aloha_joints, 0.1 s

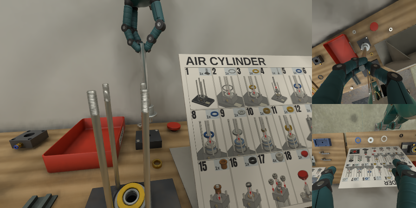R joints 17 143 -3 105 -37 85 102, 309 -392 356, 0 0 -100, 0 100 0, 126, tips 0 -75 146, 12 74 147, -12 74 147. L joints 120 20 -87 45 -64 97 -70, 529 -33 290, 0 0 -100, -50 -87 0, 0, tips 0 11 144, 12 0 143, -12 -11 147. Torso joints 487. Base. Head -9 17. Camera 201 -14 240, 94 -14 -30, -15 -99 0
[2.095, 0.351, -1.511, 0.782, -1.125, 1.690, -1.226, 0.00, 0.000, 0.011, 0.144, 0.012, 0.000, 0.143, -0.012, -0.011, 0.147, 0.290, 2.503, -0.047, 1.835, -0.640, 1.485, 1.775, 1.00, 0.000, -0.075, 0.146, 0.012, 0.074, 0.147, -0.012, 0.074, 0.147, 0.487, 0.000, 0.000, 0.000, -0.151, 0.300]

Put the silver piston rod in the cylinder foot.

[2.130, 0.413, -1.491, 0.874, -1.103, 1.717, -1.175, 0.00, 0.000, -0.009, 0.133, 0.012, 0.003, 0.142, -0.012, 0.014, 0.133, 0.289, 2.503, -0.047, 1.836, -0.641, 1.485, 1.776, 1.00, 0.000, -0.075, 0.146, 0.012, 0.074, 0.147, -0.012, 0.074, 0.147, 0.487, 0.000, 0.000, 0.000, -0.153, 0.300]
